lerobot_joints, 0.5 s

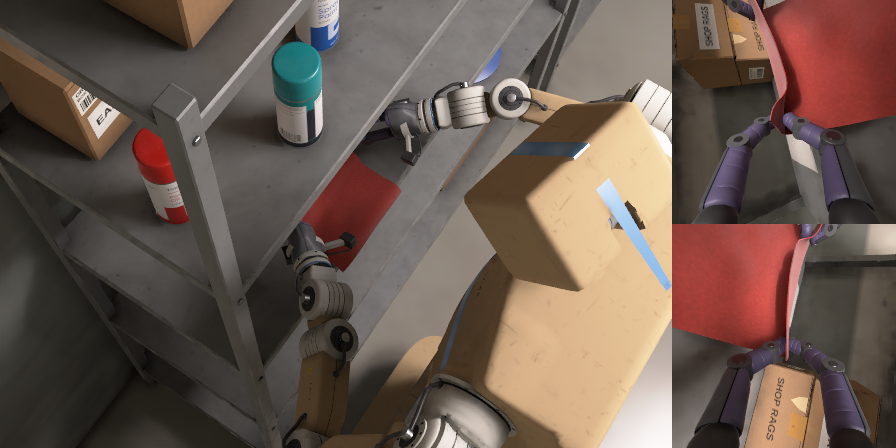R joints 2 29 -14 100 -27 -11 28, 483 -194 1036, 76 55 -34, 28 20 94, 0, tips 0 -2 146, 0 9 147. L joints 29 16 -71 89 16 -28 35, 484 -26 1036, 75 -56 -34, -27 21 -94, 0, tips 0 6 146, 0 -8 148. Torso joints 689. Camera 8 523 2578, 23 -34 -91, -83 -56 0
{"right_j1.pos": 1.6, "right_j2.pos": 28.8, "right_j3.pos": -14.3, "right_j4.pos": 99.6, "right_j5.pos": -27.4, "right_j6.pos": -11.3, "right_j7.pos": 28.2, "right_grip.pos": 0, "right_thumb_x.pos": 0.0, "right_thumb_y.pos": -1.9, "right_thumb_z.pos": 145.5, "right_index_x.pos": 0.0, "right_index_y.pos": 8.6, "right_index_z.pos": 146.5, "left_j1.pos": 29.0, "left_j2.pos": 16.1, "left_j3.pos": -71.5, "left_j4.pos": 89.1, "left_j5.pos": 15.5, "left_j6.pos": -27.9, "left_j7.pos": 34.5, "left_grip.pos": 0, "left_thumb_x.pos": 0.0, "left_thumb_y.pos": 6.5, "left_thumb_z.pos": 146.0, "left_index_x.pos": 0.0, "left_index_y.pos": -7.7, "left_index_z.pos": 148.4, "t1.pos": 688.6}

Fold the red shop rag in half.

{"right_j1.pos": 7.2, "right_j2.pos": 26.4, "right_j3.pos": -15.7, "right_j4.pos": 93.5, "right_j5.pos": -27.1, "right_j6.pos": -12.1, "right_j7.pos": 27.3, "right_grip.pos": 0, "right_thumb_x.pos": 0.0, "right_thumb_y.pos": 23.2, "right_thumb_z.pos": 129.4, "right_index_x.pos": 0.0, "right_index_y.pos": -28.1, "right_index_z.pos": 121.2, "left_j1.pos": 30.9, "left_j2.pos": 12.1, "left_j3.pos": -69.6, "left_j4.pos": 82.1, "left_j5.pos": 15.3, "left_j6.pos": -27.1, "left_j7.pos": 35.5, "left_grip.pos": 0, "left_thumb_x.pos": 0.0, "left_thumb_y.pos": -21.2, "left_thumb_z.pos": 129.5, "left_index_x.pos": 0.0, "left_index_y.pos": 33.6, "left_index_z.pos": 119.1, "t1.pos": 688.6}
